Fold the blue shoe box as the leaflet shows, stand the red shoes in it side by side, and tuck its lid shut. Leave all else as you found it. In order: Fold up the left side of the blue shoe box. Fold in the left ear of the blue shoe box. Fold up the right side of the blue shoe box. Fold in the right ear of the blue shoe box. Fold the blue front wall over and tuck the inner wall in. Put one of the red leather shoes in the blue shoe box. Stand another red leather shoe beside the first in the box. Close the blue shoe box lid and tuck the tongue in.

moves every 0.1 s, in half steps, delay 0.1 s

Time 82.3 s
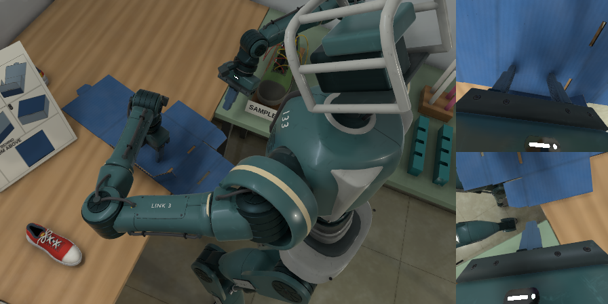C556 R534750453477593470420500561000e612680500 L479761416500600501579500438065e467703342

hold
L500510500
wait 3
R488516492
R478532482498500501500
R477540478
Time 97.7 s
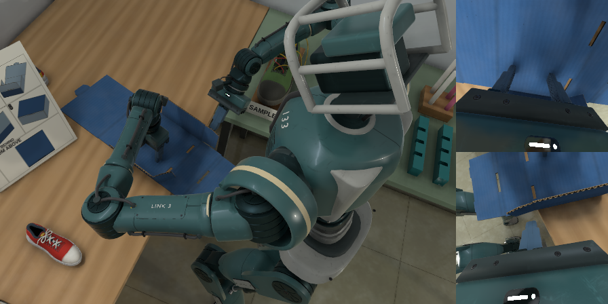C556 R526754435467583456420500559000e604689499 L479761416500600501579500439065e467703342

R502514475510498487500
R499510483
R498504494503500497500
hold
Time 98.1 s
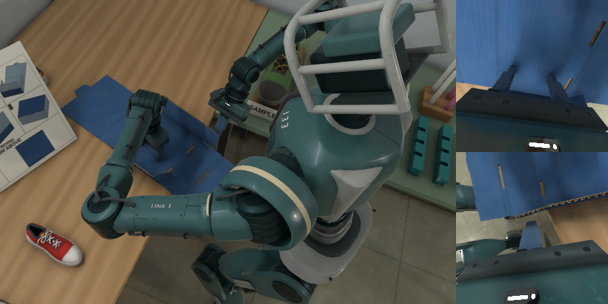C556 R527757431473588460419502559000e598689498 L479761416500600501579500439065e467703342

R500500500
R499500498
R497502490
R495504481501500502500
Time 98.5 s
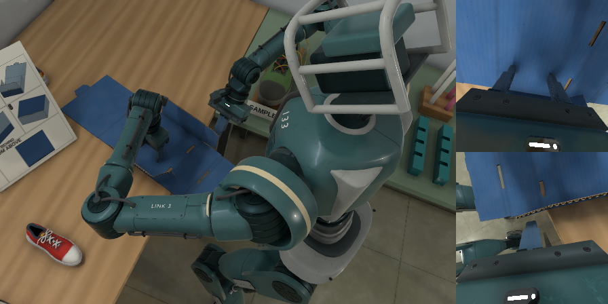C556 R527757430472588461419501559000e597690498 L479761416500600501579500439065e467703342

R494504477506502501500
R492502478507502499500
R489500480510500497500e457494492
R489500483513500494500
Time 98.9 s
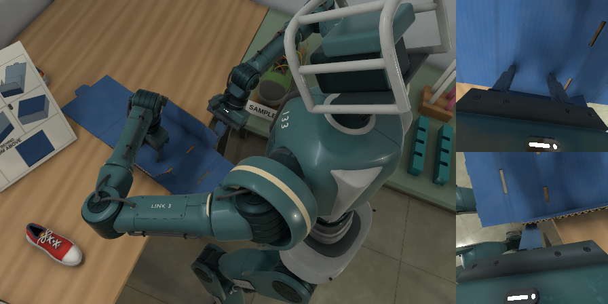C556 R525757426472589465420499560000e591690496 L479761416500600501579500439065e467703342

R486500483517502496500
R483500483519502498500
R479498484520502499500
R476498486520502502500
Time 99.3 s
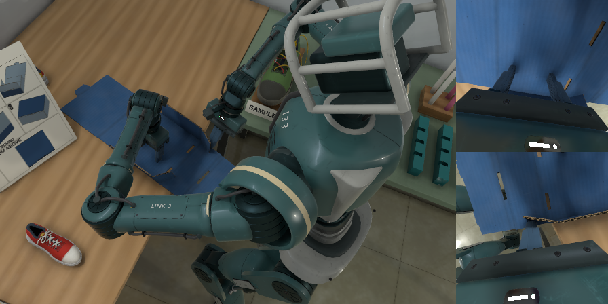C556 R523757423475594477420493560000e579689493 L479761416500600500579500438065e467703342

R467498488518502503500
R462500492518502503500
R456500497519504505500 L510514502
R458502503519504505500 L508512501
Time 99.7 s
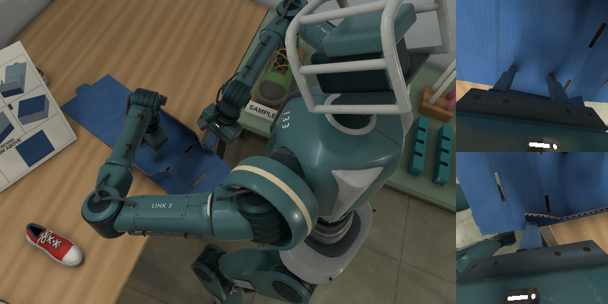C556 R519757421475596492421484560000e568688487 L478761415500600500578500438064e467703342

R468500508517502502500
R475500510513502497500
R480500511511502494500
R483500511511502494500 L502510499
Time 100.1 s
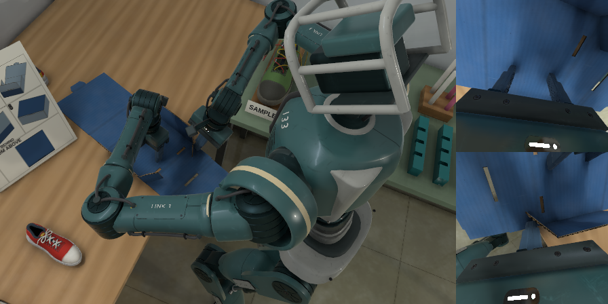C556 R512757421475597503422478559000e562687483 L479761416500600501579500438065e467703342

R486502514511502494500
R486502517508502494500
R488502517506500495500
R490502519505500496500
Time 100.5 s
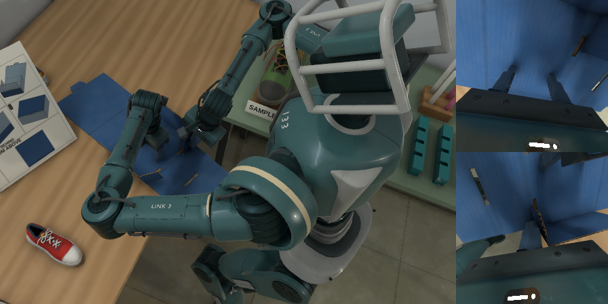C556 R510757424480598509422478558000e559685480 L479761416500600501579500439065e467703342

R490502516
R491502515 L503510497
R493502514
R496500511 L503512497
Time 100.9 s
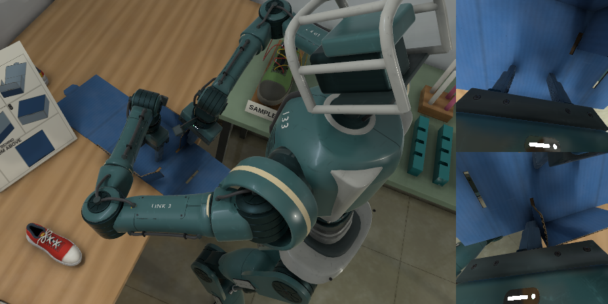C556 R508757426481598510421478558000e559685481 L479761416500600501579500439065e467703342

R498500510
hold
R497500505503502500500
hold
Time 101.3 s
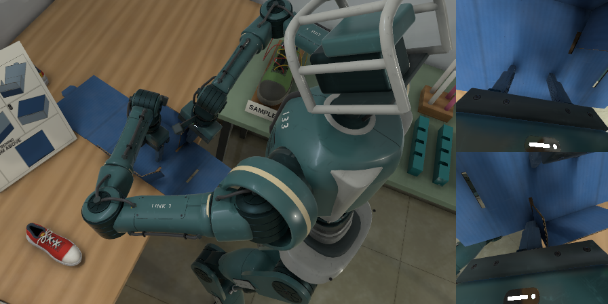C556 R508757427481598510421479558000e559685481 L479761416500600501579500439065e467703342

hold
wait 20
R498500501
R500500497
R502500490
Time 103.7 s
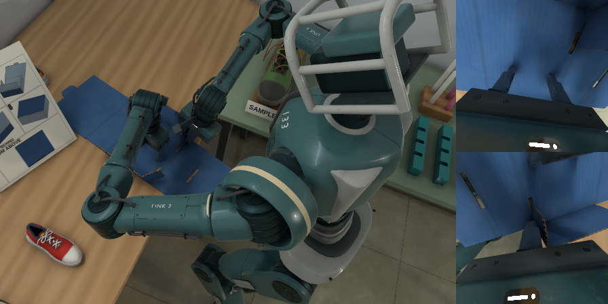C556 R508757427481598511422478559000e559685480 L479761416500600501579500439065e467703342

R506500485497498503500 L500510497
R509500482494498505500
R512500483492498506500e509500508
R514500486491498508500
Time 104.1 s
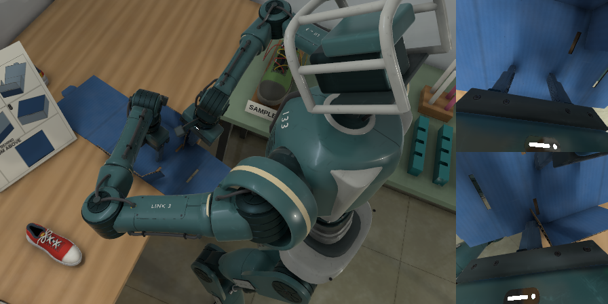C556 R510757424479597509422478558000e560686481 L479761416500600501579500439065e467703342

R514500489491498508500
R517502489489498506500
R519502492488500505500
R523502494484498503500
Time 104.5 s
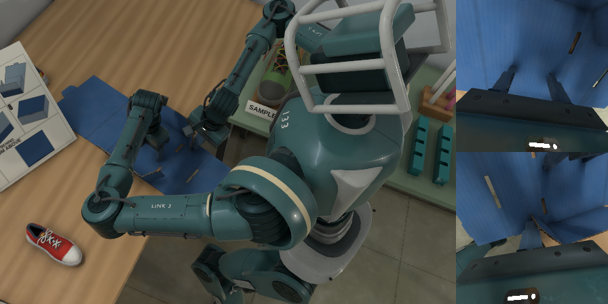C556 R513757421474596501422478559000e564687484 L479761416500600501579500439065e467703342

R526500494483498501500
R526500497483498498500
R521502501483498498500
R513502503
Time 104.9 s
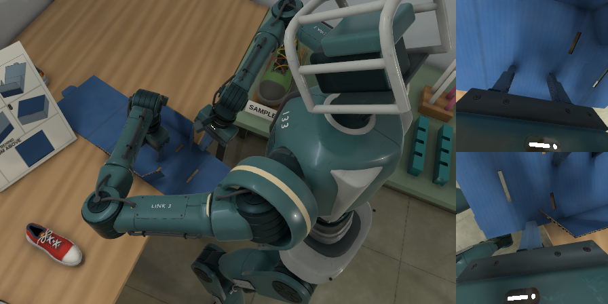C556 R519757420474596489422485560000e572689489 L479761416500600501579500439065e467703342

hold
hold
hold
L493498504500498500504
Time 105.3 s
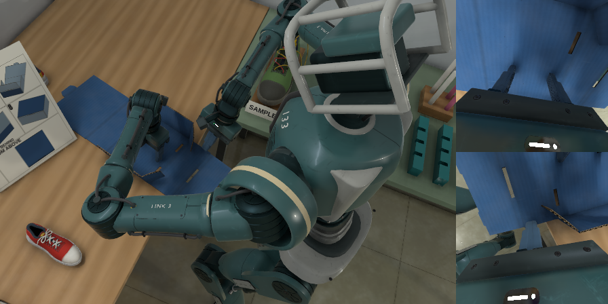C556 R520757421474596487421487560000e573689490 L479761416500600501579500439065e467703342

L482490510500496500508
L470486520
L461490525500498500505
L452496529
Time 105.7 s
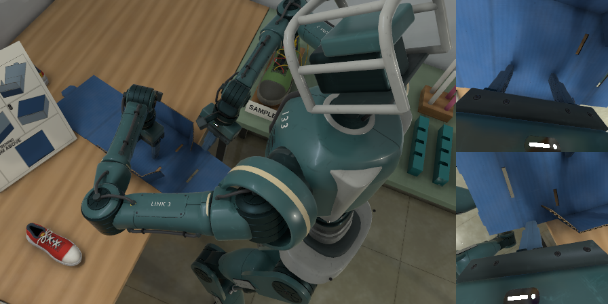C556 R520757421474596487421487560000e573689490 L473759419500600501580500440078e467702345

L447498530500498500505
L447498530
L449500526501500502505
L452506524
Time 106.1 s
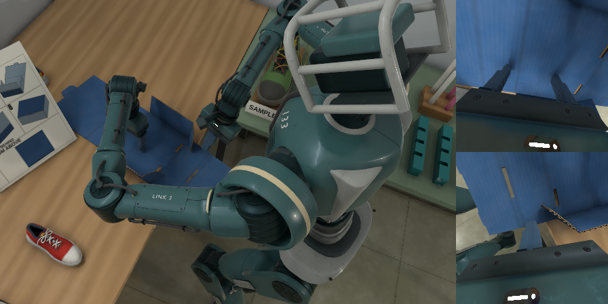C556 R519757421474596487421487560000e573689490 L462759425501600501581500441088e467700351

L458510522
L475508513
L491504505
L497500500
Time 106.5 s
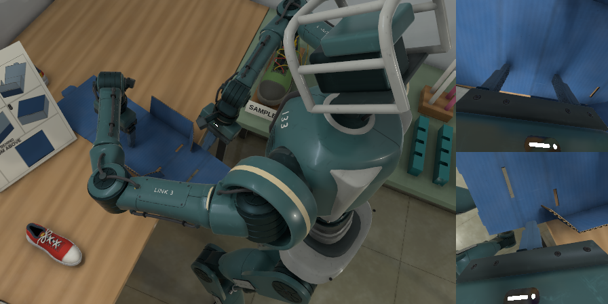C556 R519757421474596487421487560000e573689490 L456760428500600501581500441088e468700355

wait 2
L500502500
L500504500
L500506500
L498506501
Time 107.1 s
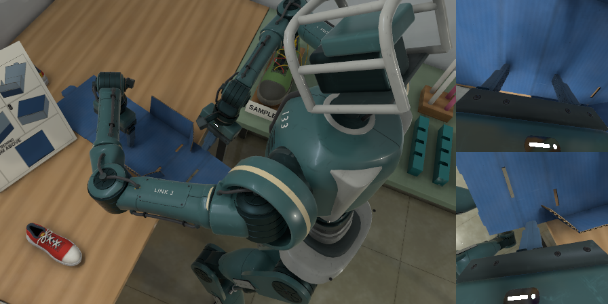C556 R519757421474596487421487560000e573689490 L456761428500600501581501441088e468700354

L498506501
L499506498
L500500500
hold
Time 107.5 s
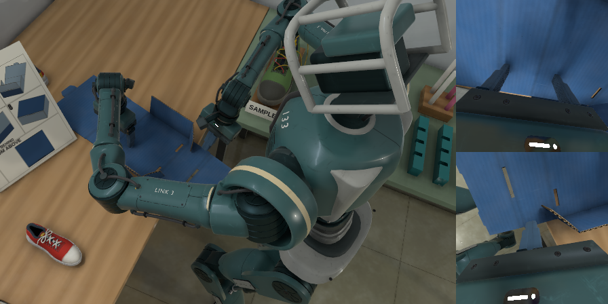C556 R520757421474596487421487560000e573689490 L456761428500600501581500441088e468700355

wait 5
L499506498
L499512498
L499518498
L499522498
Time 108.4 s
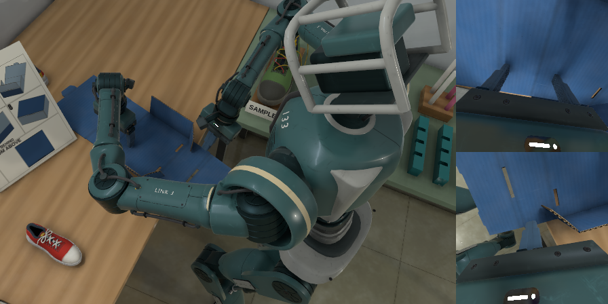C556 R520757421474596487421487560000e573689490 L456761428500600501581500441088e468700355

L499524498
L499526498
hold
L499528498
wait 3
R496500501
R491500502
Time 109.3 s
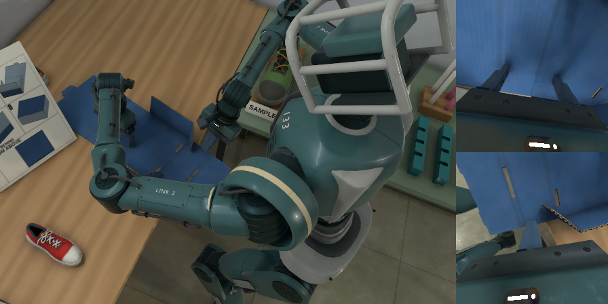C556 R520757421473596487421487560000e573689490 L456761428500600501581500441088e469701355

R488500505499498498500
R487500503
R485500504
R485498504497498500500
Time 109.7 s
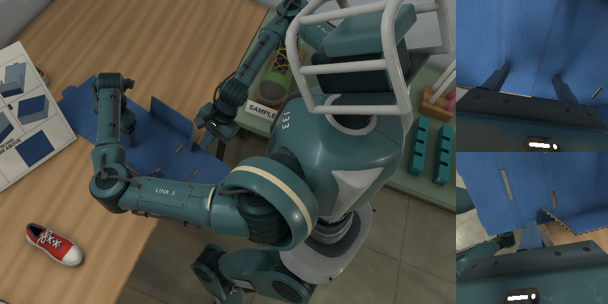C556 R518757421474596486421487560000e572689489 L456761428500600501581500441088e469701355

R487498503
R487500503
R485500504500498500500
R485500504499498498500
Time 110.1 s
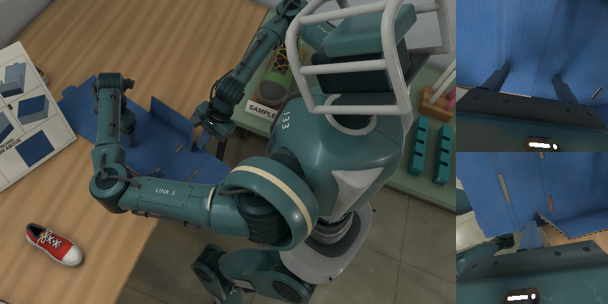C556 R515756421474595485420488559000e572688489 L456761428500600501581500441088e469701355

R487500503
R487500503
R487500503500498500500
R487502500503500500500
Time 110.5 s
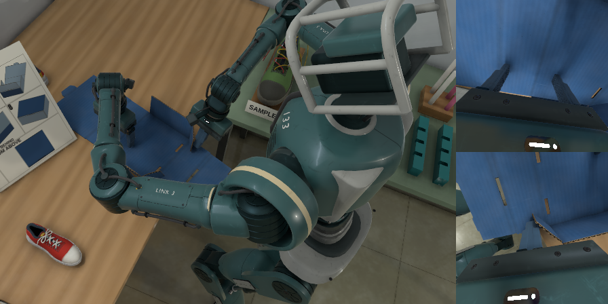C556 R513756422475595484420488558000e571688489 L456761428500600501581500441088e469701355

R487502497
R486502496506500501500
R486500499506500501500
R486502501507502499500
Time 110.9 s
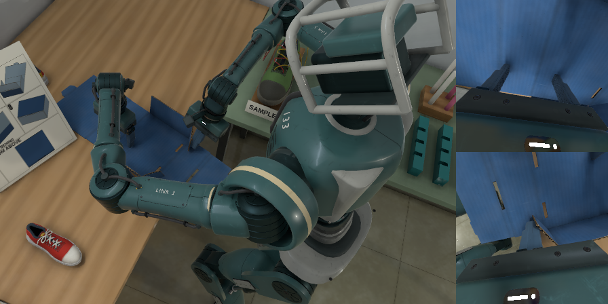C556 R511756421474596488420486558000e568688487 L456761428500600501581500441088e469701355

R486502501508502501500
R486502501508500501500
R486502501507500499500
R485502504507502499500
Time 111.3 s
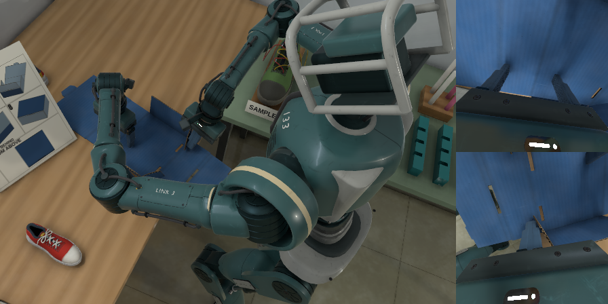C556 R508756421474596494420482558000e564687484 L456761428500600501581500441088e469701355

R485502504507502502500
R485502504507500502500
R485502504507500499500
R485502504506500498500
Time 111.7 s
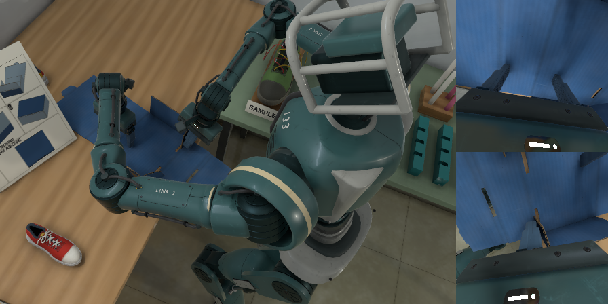C556 R506756422473596499421478557000e561686482 L456761428500600501581500441088e469701355

R487502506505502496500
R487500506506502495500
R485500507506500495500
R488502507505500496500
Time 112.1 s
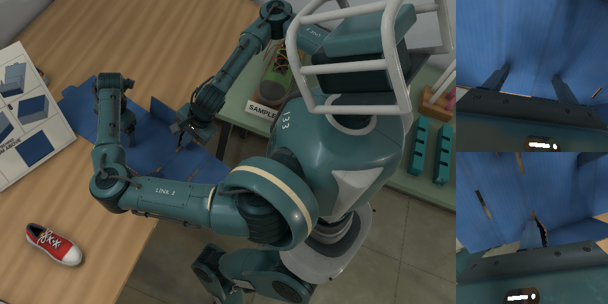C556 R503756423476597504421478557000e558685480 L456761428500600501581500441088e469701355

R489502509505500496500
R489502509505500496500
R486502509506502498500
R488502510506502498500
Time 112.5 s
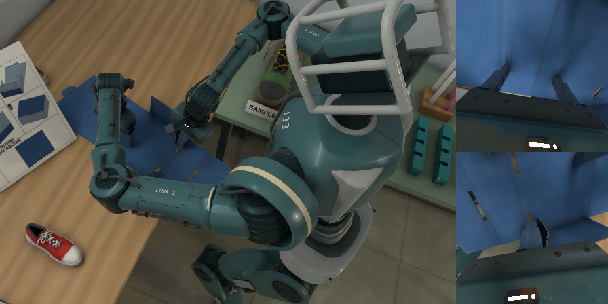C556 R501756424479597507420478557000e556685478 L456761428500600501581500441088e469701355

R489502512505500496500
R489504512505500496500
R489502512
R490502513502500499500
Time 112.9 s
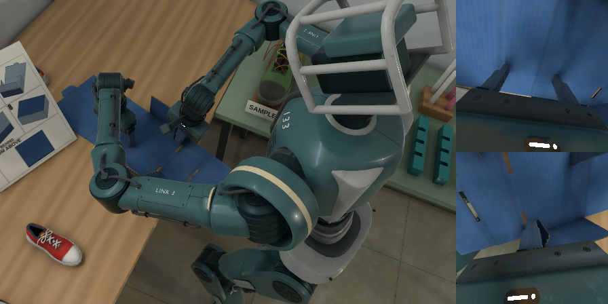C556 R500756426481598511420478556000e555684477 L456761428500600501581500441088e469701355

R491502515
R493502511
R495502509
hold
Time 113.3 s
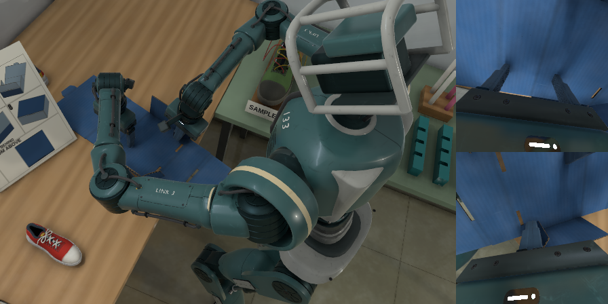C556 R499756428481598511420478556000e556684478 L456761428500600501581500441088e469701355

hold
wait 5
R494504502
R494506502
hold
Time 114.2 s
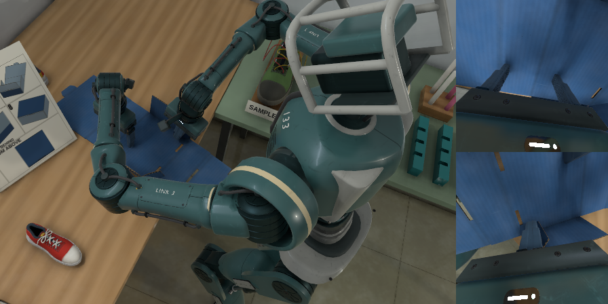C556 R498756428481598511420478556000e556684477 L456761428500600501581500441088e469701355

hold
hold
R499502498
R501502494
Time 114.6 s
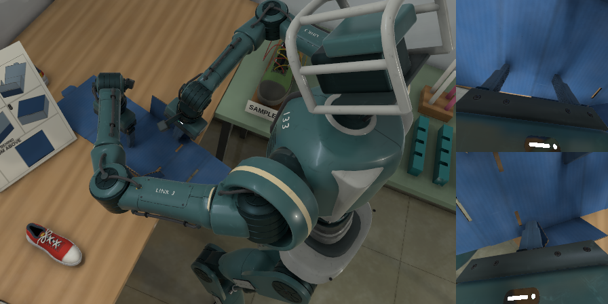C556 R498756428481598511420478556000e556684477 L456761428500600501581500441088e469701355

R502502490e495494497
R504504486498500501500
R509502485494500502500
R513502484491498505500
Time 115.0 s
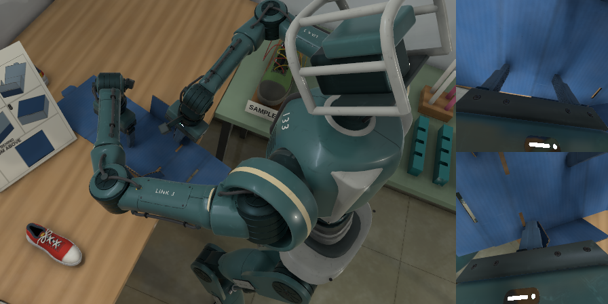C556 R500756425480597509420478556000e555684477 L456761428500600501581500441088e468701355

R515502487489498506500
R515504490489500506500
R516504492489500506500
R518502493489498506500
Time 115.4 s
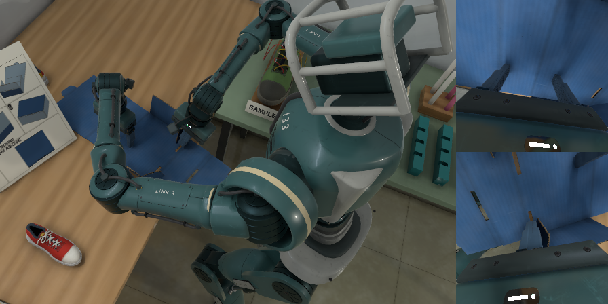C556 R504756423475597502421478557000e559686481 L456761428500600501581500441088e468701355

R522502492486498501500
R522502489484498500500
R512500474500500500500
R499498454517502502500
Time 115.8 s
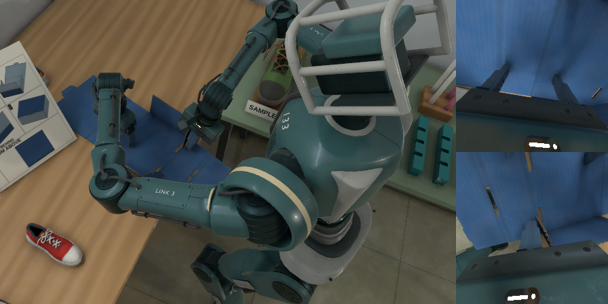C556 R508756420473596496421481558000e562687483 L456761428500600501581500441088e468701355

R489498439520502502500
R482498437513502503500
R478498438510502502500
R475498435510502502500e447498432
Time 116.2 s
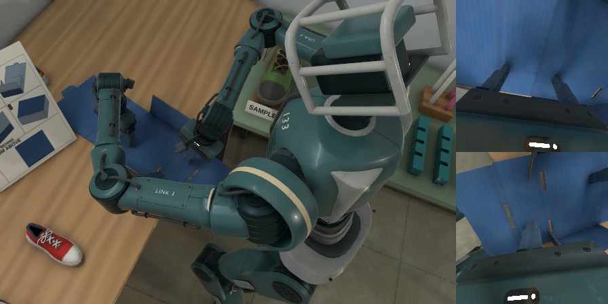C556 R505755406471595507422472556000e550688470 L456761428500600501581500441088e468701355

R471502436508500504500
R466504440508500506500
R464504447508502506500
R462502454508502506500
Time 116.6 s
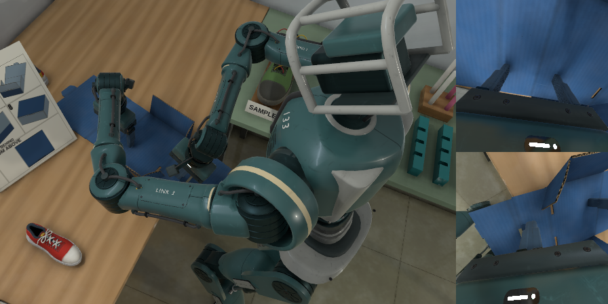C556 R499755393467594513424466555000e541688455 L456761428500600501581500441088e469701355

R462502466505500503500
R465500480
R466500494
R468502503
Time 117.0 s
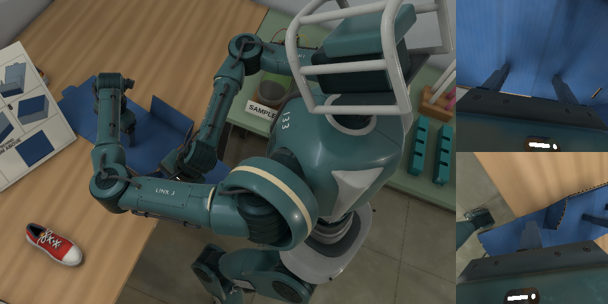C556 R492755388466593516425463554000e538689447 L456761428500600501581500441088e469701355

R478502505
hold
R497502500
hold
hold
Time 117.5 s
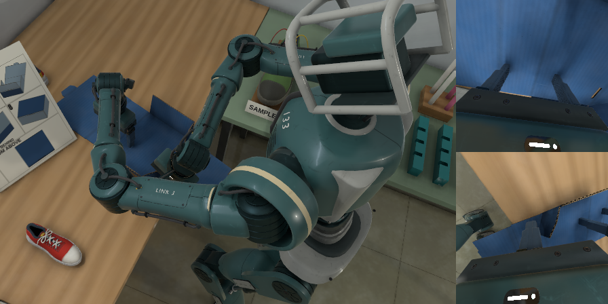C556 R490755388466593515425463554000e537689447 L456761428500600501581500441088e469701355

R498502507
R499502511
R499502514
R499504514
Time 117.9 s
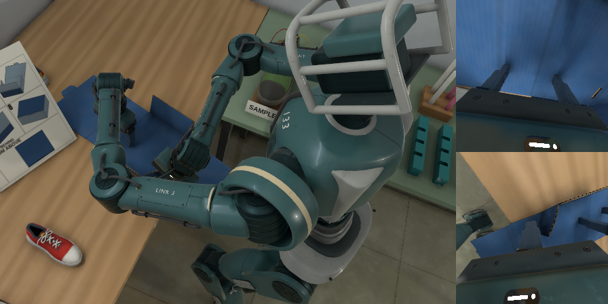C556 R490755390466593515425463554000e538689448 L456761428500600501581500441088e469701355

R497504515
R496502514
R496502514
R496502514
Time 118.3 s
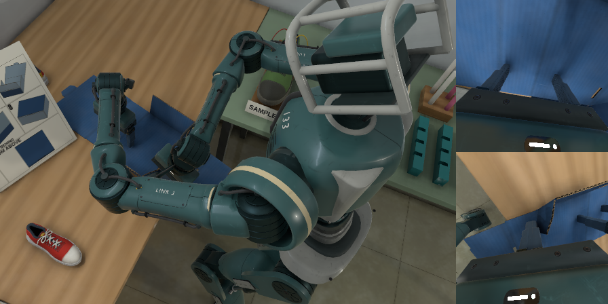C556 R490755392466593515425463554000e539689450 L456761428500600501581500441088e469701355

R496502514e502490509
R495500512
R493500514
R492502512
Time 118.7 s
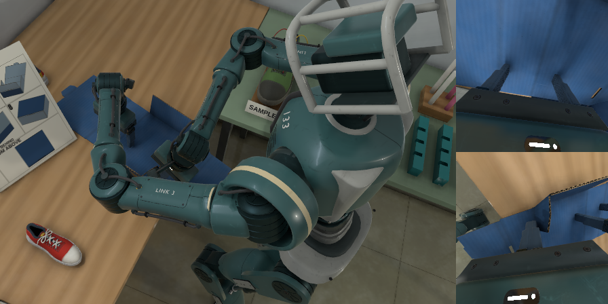C556 R489755395466593515425463554000e539687452 L456761428500600501581500441088e469700355

R492502512
R493502511
R492502512
R492502512
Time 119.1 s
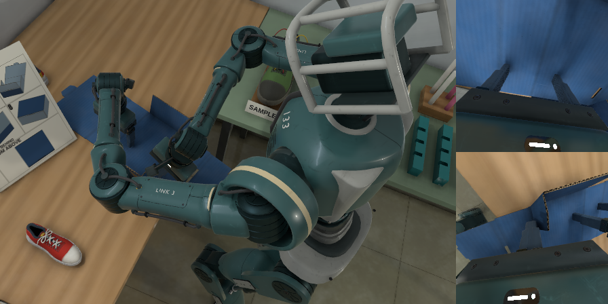C556 R488755397466593515425463554000e540687453 L456761428500600501581500441088e469700355

R490502510
R490502510
R489504512
R488504510
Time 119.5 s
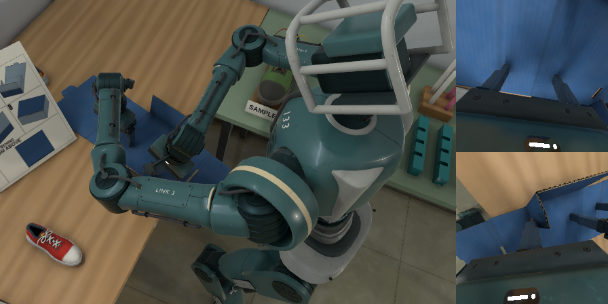C556 R486755399466593515425463554000e540687454 L456761428500600501581500441088e469700355

R489502509
R488502507
R488502507
R488502507
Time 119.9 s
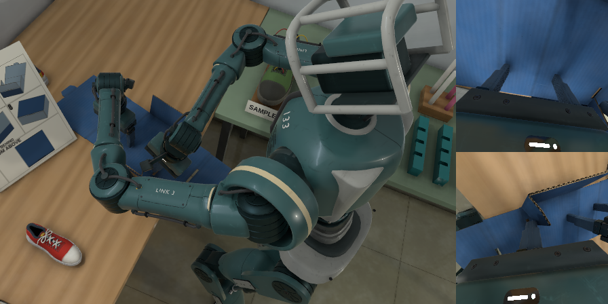C556 R484755401466593515425463554000e540687454 L456761428500600501581500441088e469700355

R487502506
R487502506
R485502504
R485502504
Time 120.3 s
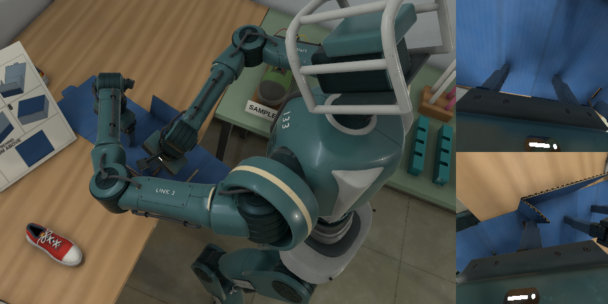C556 R482755401466593515425463554000e540687454 L456761428500600501581500441088e469700355

R487502503
R486502501
R486502501
R486502501
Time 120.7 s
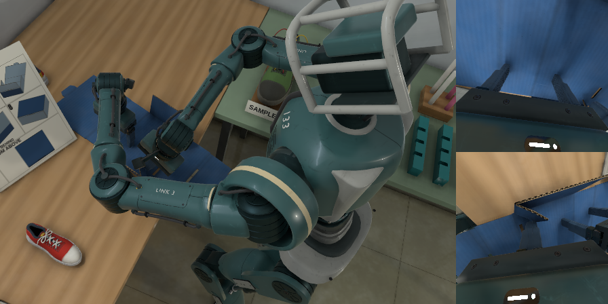C556 R480755401466593515424463554000e539687453 L456761428500600501581500441088e469700355

R488502502
hold
hold
hold
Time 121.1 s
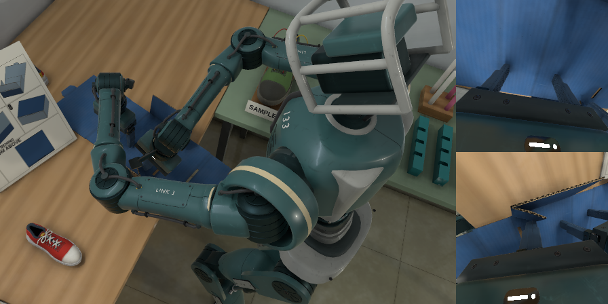C556 R478755401466593515425463554000e539687452 L456761428500600501581500441088e469700355

hold
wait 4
R503502503
R507502502
R513502503
